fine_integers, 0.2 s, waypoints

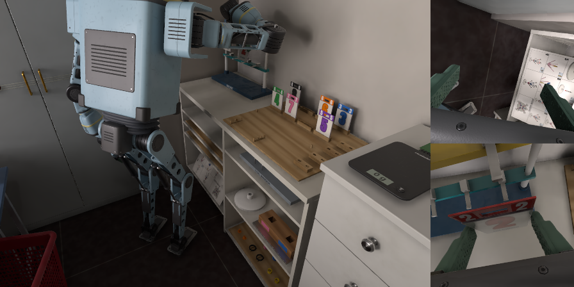R 516 -258 1045, 37 -21 -91, -50 -87 0, 74. L 132 297 441, 55 -22 -80, 66 -48 58, 110. Base. Camera -882 -819 1435, 74 39 -55, 45 -89 -3
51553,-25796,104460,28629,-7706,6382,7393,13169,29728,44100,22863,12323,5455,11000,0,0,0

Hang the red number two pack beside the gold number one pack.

56404,-17705,107460,28326,-8007,6977,6417,13180,29699,44114,22858,12327,5461,11000,1,-15,1
